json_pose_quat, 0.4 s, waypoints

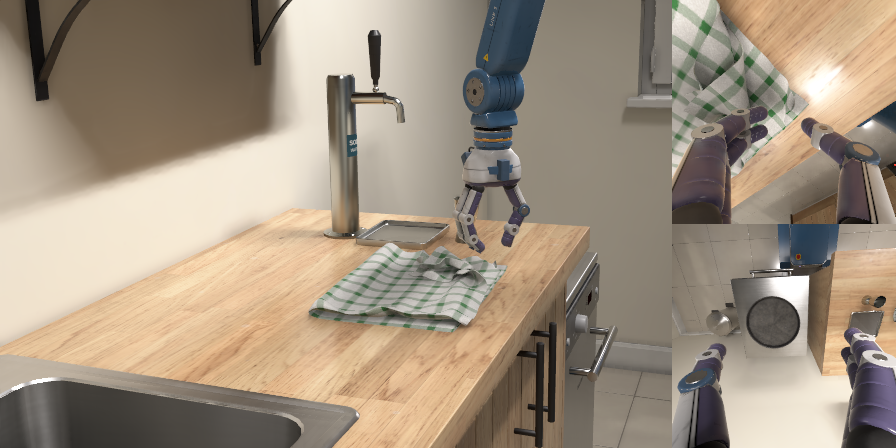R 532 -233 1334, 0 0 -100, 0 100 0, 126, tips 0 -75 146, 12 74 147, -12 74 147. L 448 307 962, 1 0 -100, -72 -69 -1, 36, tips 0 28 145, 12 -26 147, -12 -26 146. Camera 76 1709 1340, 40 -88 -23, -91 -41 -4
{"right": {"position": [0.532, -0.233, 1.334], "rotation": [0.001, 0.001, -1.000, 0.000], "gripper": 0.126, "thumb": [0.000, -0.075, 0.146], "index": [0.012, 0.074, 0.147], "middle": [-0.012, 0.074, 0.147]}, "left": {"position": [0.448, 0.307, 0.962], "rotation": [0.004, -0.919, 0.394, -0.004], "gripper": 0.036, "thumb": [0.000, 0.028, 0.145], "index": [0.012, -0.026, 0.147], "middle": [-0.012, -0.026, 0.146]}}

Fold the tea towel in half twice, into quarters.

{"right": {"position": [0.533, -0.233, 1.334]}, "left": {"position": [0.457, 0.315, 0.969], "rotation": [0.005, -0.919, 0.393, -0.003]}}
